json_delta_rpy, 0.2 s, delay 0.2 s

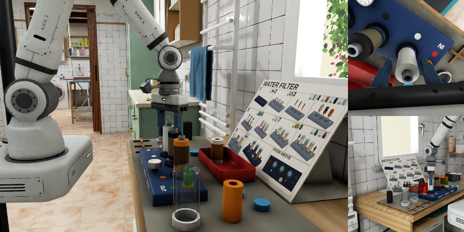R 442 31 112, 0 0 -100, -72 70 1, 53. Base. Camera 422 -761 309, 4 98 -18, 100 -4 0

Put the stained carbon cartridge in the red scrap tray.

{"arm": {"position": {"x": 0.2, "y": 1.0, "z": 25.6}, "rotation": {"roll": 0.1, "pitch": 0.1, "yaw": -1.5}}}
